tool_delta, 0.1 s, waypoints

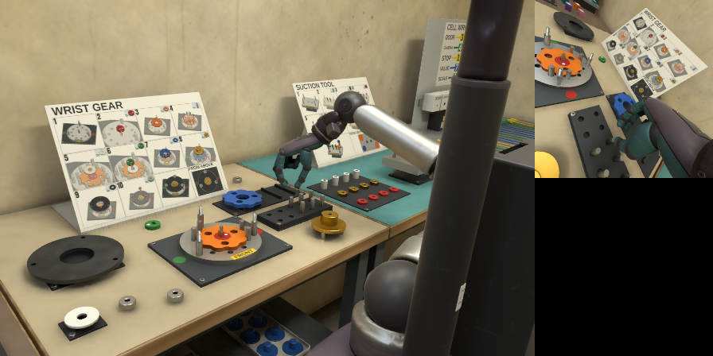R 79 401 1081, -6 100 0, -98 -6 19, 17, tips 15 31 124, 24 62 125, 6 63 125, -10 40 66, -22 39 60. Base. Camera 1338, 2 34 94, 100 -5 0

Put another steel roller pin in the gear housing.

R494494515500499504501t500500500i501501499m500500500l500500500 B500500500
